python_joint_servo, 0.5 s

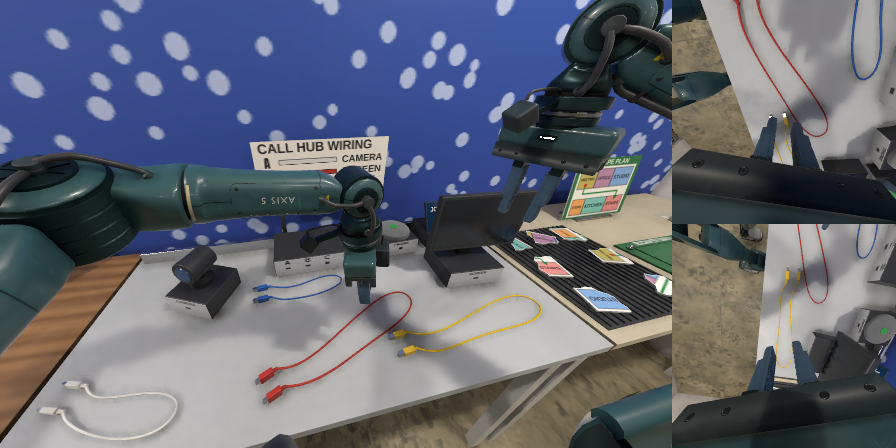R joints 133 70 -99 106 -66 116 -73, 358 -355 342, 0 0 -100, 92 39 0, 24. L joints 104 -4 -98 82 -73 76 -27, 394 -133 170, -2 -13 -99, 94 -35 3, 21. Torso joints 355. Base. Camera 117 -18 505, 83 -17 -53, -20 -98 0
right.servo_j([2.327, 1.225, -1.735, 1.851, -1.150, 2.018, -1.272])
right.gripper.move(0.024)
left.servo_j([1.822, -0.067, -1.707, 1.435, -1.266, 1.333, -0.468])
left.gripper.move(0.021)
torso.move(0.355)
base.move(0.000, 0.000, 0.000)

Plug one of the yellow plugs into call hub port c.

right.servo_j([2.463, 1.287, -1.914, 1.799, -1.200, 2.014, -1.073])
left.servo_j([1.739, -0.249, -1.801, 1.284, -1.329, 1.199, -0.084])
